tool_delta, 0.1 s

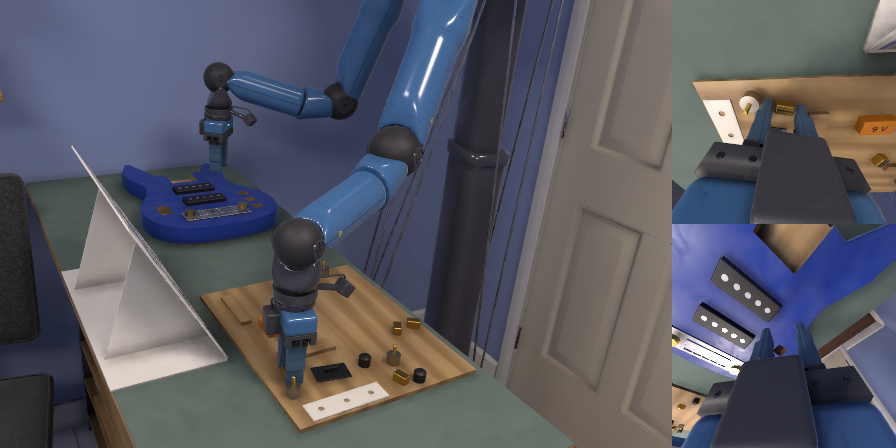R -265 542 1595, 0 100 0, 14 0 99, 34. L -26 626 856, 0 100 1, -31 -1 95, 34. Base. Camera 652, 3 40 92, 100 -7 0

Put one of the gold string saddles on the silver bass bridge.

L500500499500500500477 B500500500
